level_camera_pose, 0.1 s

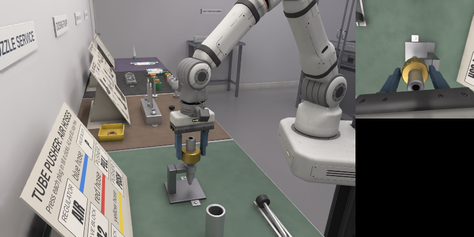R 38 380 696, -1 100 0, -94 -1 -33, 61. Base. Camera 508, 0 37 93, 100 0 0
R510595424499600500406499467061 B500500500

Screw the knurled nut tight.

R510595424500600500432500426061
